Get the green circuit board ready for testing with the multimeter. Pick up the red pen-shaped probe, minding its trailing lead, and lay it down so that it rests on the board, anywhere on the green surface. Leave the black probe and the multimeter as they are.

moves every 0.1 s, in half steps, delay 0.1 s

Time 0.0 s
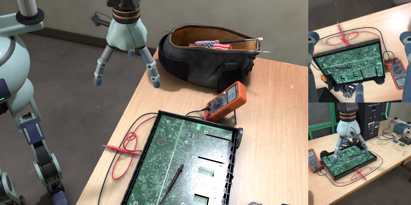C544 R488623403500600500588500547142t500418647i571541647m429541647e416514419

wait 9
R500502500t500501500i499500500m501500500
R495510493500502500500t500512500i490494500m510494500
R490520486500504500500
R485532477500506500500t500510499i491495499m509495499
R480542470500508500500t500507499i491495499m509495499
R475552466500510500500t500506500i490495500m510495500
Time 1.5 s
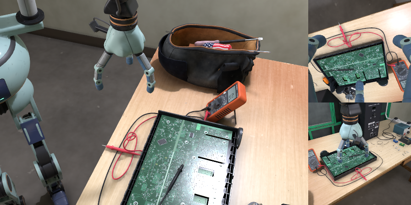C544 R486628399500600500590500544121t500431647i559534647m441534647e417516416

R472558461500512500500t500505500i490494500m510494500
R474562463500512500500t500506500i489494500m511494500
R477566466500510500500t500507500i490494500m510494500
R483570469498510500500t500508500i490494499m510494499
R488572472498512500500t500509500i490494495m510494495
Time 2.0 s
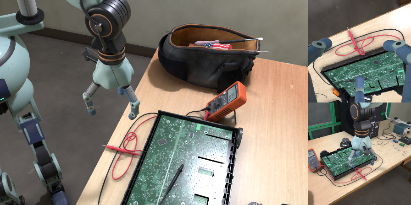C544 R479645389500600501594500534090t500442646i543525647m457525647e422522409

R494572475500512500500t500509500i490494491m510494491
R499572480500510500500t500509500i488493488m512493488
R503570484498510500500t500512495i490494491m510494491
R504562490498508500500t500512491i495497495m505497495
R505552495500506498500t500512488i497499498m503499498
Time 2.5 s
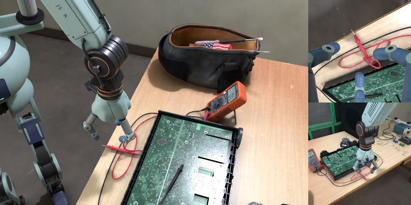C544 R478665384499600500597501524052t500458644i526515634m474515634e430534403

R507540497t500512491i497498500m503498500
R505526497t500509495
R504516499498500500500t500503502i494496497m506496497
Rt500494503i499500499m501500499
Rt500498499i501501500
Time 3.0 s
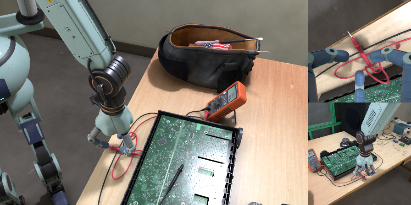C544 R480673383500600500597500522035t500471635i521512632m479512632e433539401

Rt500502497m498501501
hold
hold
Rt500502500
R498504498
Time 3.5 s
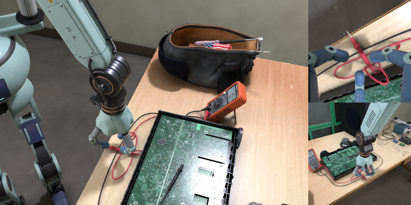C544 R480673383500600500597500522038t500472633i523513632m477513632e433539401

R499510496
R500512498
R502510500
R500508500
R500510500
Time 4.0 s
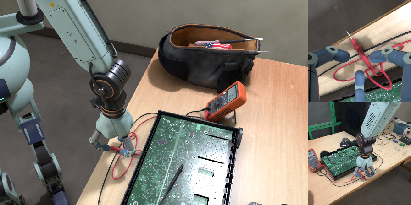C544 R480676383500600500597500522037t500473633i523514632m477513632e434541401

R500510500
R500510502
R498510502
R498510500
R500510500
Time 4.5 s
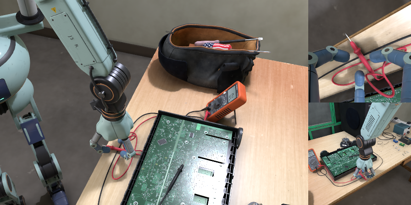C544 R479678383500600500598500522037t500473633i523514632m477513632e435543400

R500510500
R500510498
R500510498
R500510500
R500500500
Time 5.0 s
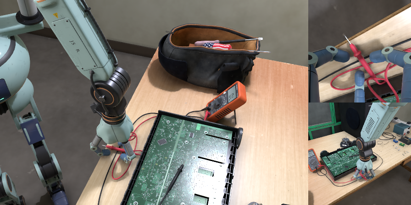C544 R479681383500600500597500522037t500473633i523513631m477513632e436545400

hold
Ri500500501
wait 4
R500500500i500500501
R500498500
hold
hold
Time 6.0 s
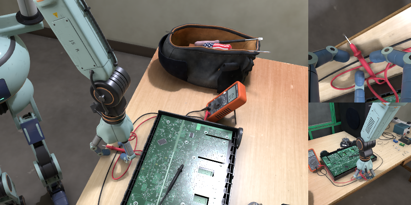C544 R479680383500600500597500522037t500473633i523513633m477513632e436544400

hold
Rt500505500i495497500m504498501
hold
Rt500505499m504498500
Rt500503500i495497500m505497500
Rt500503500i495497500m505497500
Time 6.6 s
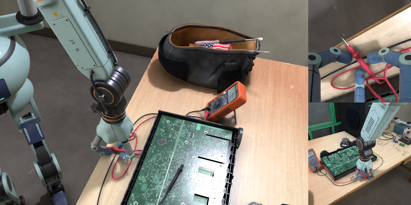C544 R479680383500600500597500522026t500479633i518511633m482511633e436544400

Rt500503500i495497500m505497500
Rt500504499i495497499m505497499
Rt500504500i495497499m505497500
Rt500504500i495497499m504497500
Rt500504500i500500499m504497500
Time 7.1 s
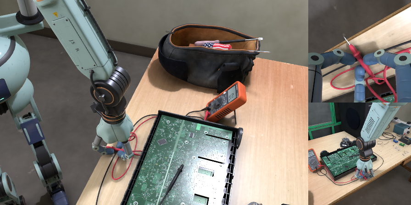C544 R479680383500600500597500522013t500484633i513507634m489506633e436544400

Rt500504500i500500499m505498500
Rt500504500m505498499
Rt500505500m505498499
Rt500505500m505498499
Rt500505500m505498500
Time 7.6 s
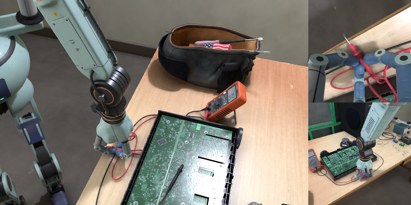C544 R479680383500600500597500522006t500491633i515508633m494503633e436544400

Rt500505500m505498500
Rt500506499i499499499m506497499
Rt500507498
Rt500508498
Rt500506495i494497496m507495494
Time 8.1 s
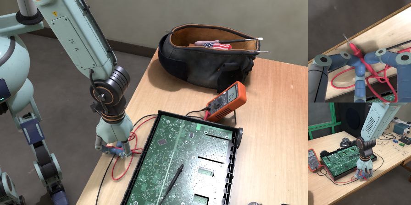C544 R479680382500600500597500522005t500493635i516509634m496504636e436544400

R502498500t500506495i492496496m508494493
R502490500t500506495
R500478500500494500500
R498464502500486500500t500507495i492496496m509493493
R500452500500478500500i492496495m510493492
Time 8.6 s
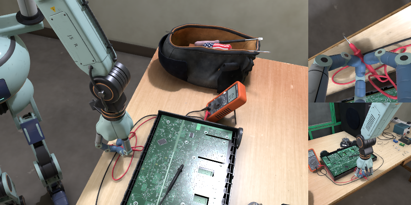C544 R479675383500600500596500527003t500494634i515508633m496504635e434540401

R509444497500470500500t500508494i491495494m510493491
R523444494500466500500i490495494m511492491
R540452490500464500500
R555470485502462502500
R566490482502462502500
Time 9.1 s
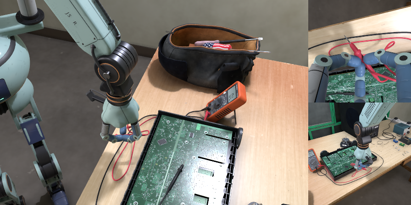C544 R487662380500600500583500556003t500494634i514508633m496504635e432536403

R570498483500464500500t500509493i490495493m512492490
R568500483500464500500t500508494i491495494m511493491
R567502485500462498500
R565508486498462498500t500509493i490495493m512492490
R557520487498462500500i489494493m513492489
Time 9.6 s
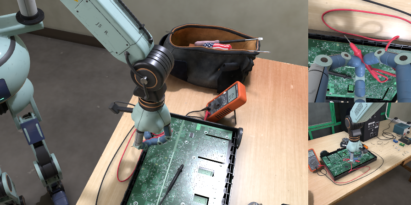C544 R506662376499600500557500582003t500494634i514508633m496504635e441550402

R546530489500464500500t500510492i488493492m514491488
R529534495500466498500t500511492i487493491m514491487
R512532498500470498500
R504524501500478498500t500509493i489494493m513492489
R502514498498488498500t500508494i491495494m511493491
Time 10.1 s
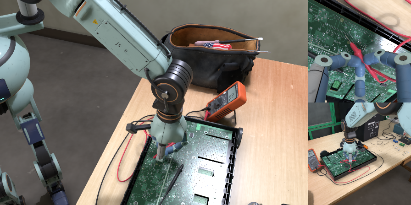C544 R513670374499600501531500595002t500494634i514508633m495503635e445561402

R500506500
R500502500500498500500
hold
hold
R500500500
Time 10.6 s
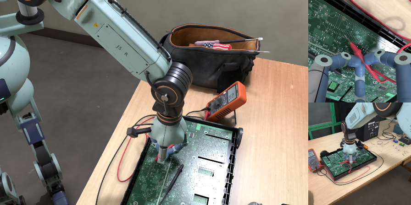C544 R513671374500600500529500596002t500494634i514508633m495503635e445562402

R500504500
R500508500
R500510500
R500510500
R500508500
R500508500
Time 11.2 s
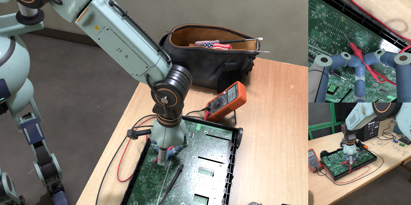C544 R513673374500600500529500596002t500494634i514508633m495504635e446563401

R500500500
hold
hold
hold
hold
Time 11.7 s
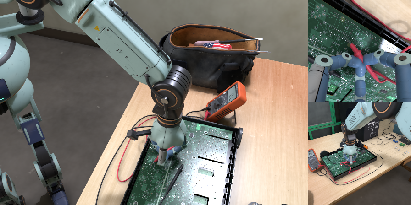C544 R513673374500600500529500596001t500495633i513508633m497503634e446563401

hold
hold
hold
Rt500506495i493496494m508493492
Rt500495499i499499497m498499496
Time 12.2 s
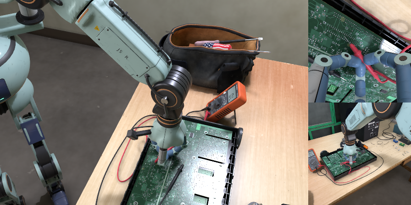C544 R513673374500600500529500596002t500494634i514508633m496504635e446563401

Rt500484499i507504499m485507498
Rt500482501i510506500m482509499
Rt500484502m484509501
Rt500492500m491505500
hold
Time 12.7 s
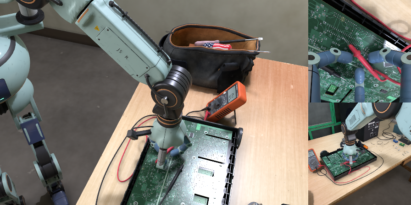C544 R513673374500600500529500596035t500474634i523513633m479512633e446563401

hold
hold
hold
R500496502
R500486502
R500470500
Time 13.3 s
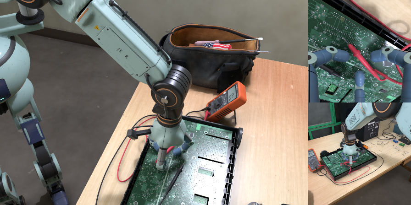C544 R513672374500600500529500596039t500473633i524514633m476513632e446562402

R500456500
R495444503
R487430504
R476424508
R463428516
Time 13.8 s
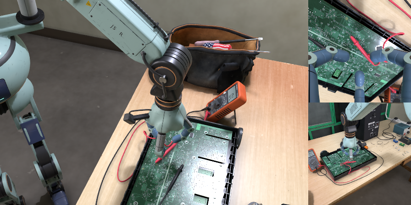C544 R510656375500600500529500596039t500473633i524514633m476513632e441549403

R458436522
R458450520
R465464517
R474474510
R483484505
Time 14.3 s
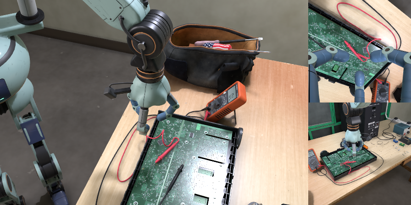C544 R500643380500600500529500596039t500473633i524514633m476513632e432533407

R492492501
hold
hold
hold
hold
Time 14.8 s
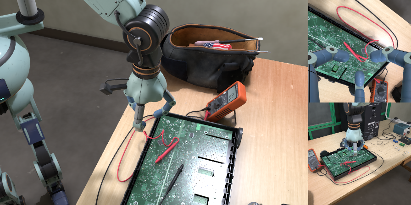C544 R499642380500600500529500596039t500473633i524514633m476513632e431533407

hold
hold
hold
hold
hold
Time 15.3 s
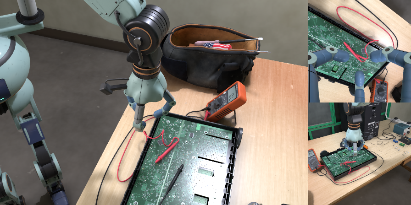C544 R499642380500600500529500596039t500473633i524514633m476513632e431533407

hold
hold
hold
hold
hold
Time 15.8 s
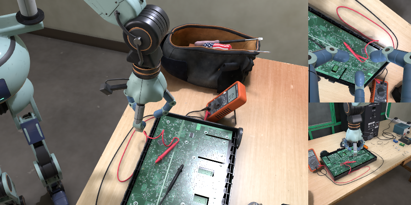C544 R499642380500600500529500596039t500473633i524514633m476513632e431533407

done
